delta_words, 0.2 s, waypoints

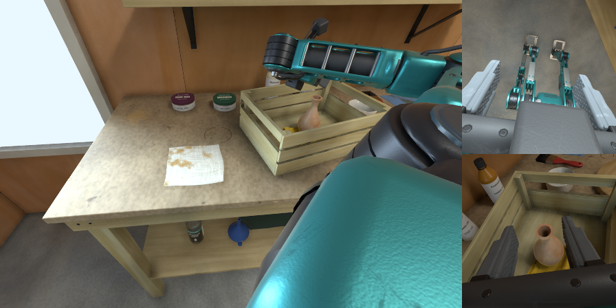R 234 218 562, 65 47 60, 68 0 -73, 56. L -311 193 34, 0 100 0, 63 0 77, 94. Camera 438, 0 67 75, 100 0 0

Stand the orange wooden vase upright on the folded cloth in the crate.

R left 3 up 8 near 3 tipaway 0 L right 0
